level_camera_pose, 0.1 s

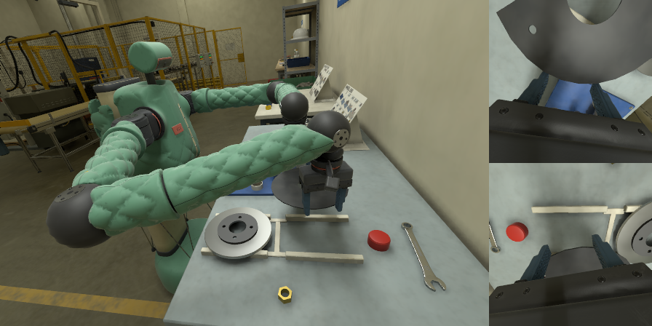R 155 383 451, 0 100 3, -100 0 -6, 72. L 136 384 681, 1 100 -4, -100 1 -9, 72. Base. Camera 535, -6 45 89, 99 12 0
R539596363500600503400500494072 L534596420501600496400501491072 B500500500

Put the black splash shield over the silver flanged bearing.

R537594370500600505400500494072 L532594424501600495401500490072
